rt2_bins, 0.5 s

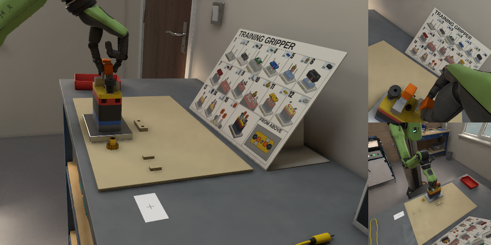R 572 -224 174, 0 1 -100, 97 -26 0, 7, tips 15 29 124, 16 59 125, 6 44 72, -10 40 63. Base. Camera 248 -919 340, 59 73 -36, 80 -60 9

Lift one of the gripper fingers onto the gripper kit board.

0 128 128 137 128 128 128 255 128 129 128 128 126 127 128 128 124 128 129 124 128 128 128
